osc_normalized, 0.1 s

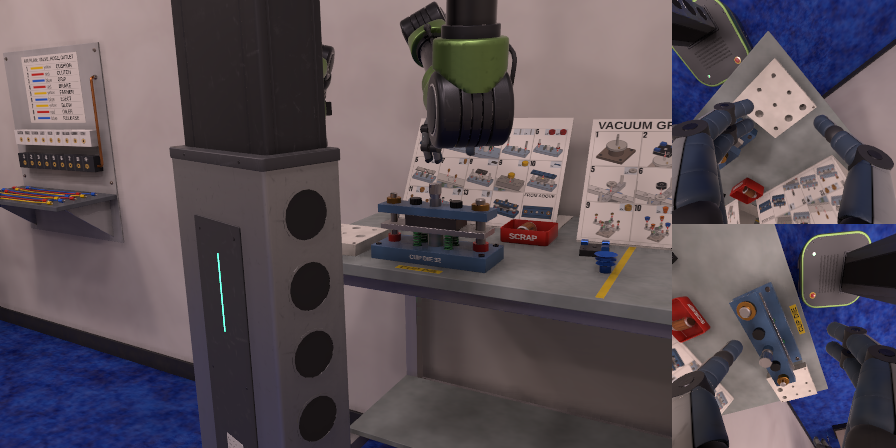R 369 59 241, 0 0 -100, -100 -2 0, 92, tips 0 -55 145, 12 54 147, -12 54 146. L 319 428 204, 0 0 -100, 51 86 0, 65, tips 0 42 145, 12 -40 146, -12 -41 146. Base. Camera -558 -728 387, 61 76 -23, 77 -63 -5

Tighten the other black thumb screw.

[0.000, 0.000, 0.000, 0.000, 0.000, 0.000, -0.47, 0.000, 0.000, 0.000, 0.000, 0.000, 0.000, 0.000, 0.000, 0.000, 0.000, 0.000, 0.000, 0.000, 0.000, 0.000, -0.05, 0.000, 0.000, 0.000, 0.000, 0.000, 0.000, 0.000, 0.000, 0.000, 0.000, 0.000, 0.000]
